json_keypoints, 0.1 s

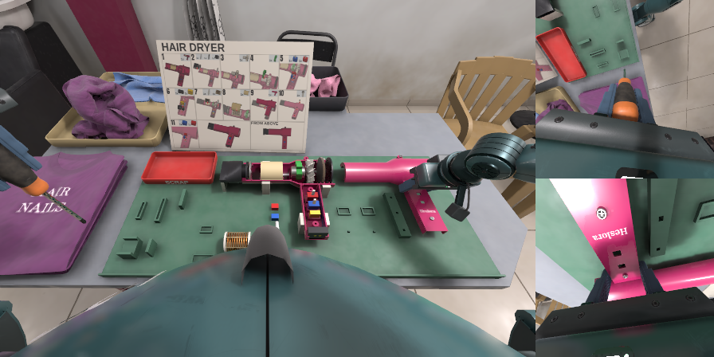R 441 -374 45, 37 0 -93, 1 100 0, 48. L 295 331 284, 1 0 -100, -86 50 -1, 29. Base. Head 0 52. Camera 105 0 507, 62 0 -78, 0 -100 0
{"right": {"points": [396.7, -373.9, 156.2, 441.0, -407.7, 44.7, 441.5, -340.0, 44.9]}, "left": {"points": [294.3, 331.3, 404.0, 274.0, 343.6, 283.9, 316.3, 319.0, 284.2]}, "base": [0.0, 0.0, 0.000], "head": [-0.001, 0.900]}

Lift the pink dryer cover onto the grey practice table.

{"right": {"points": [397.3, -373.8, 146.3, 442.6, -403.7, 35.4, 443.0, -345.8, 35.1]}, "left": {"points": [294.2, 331.3, 404.3, 286.5, 336.4, 284.2, 303.7, 326.3, 284.4]}}
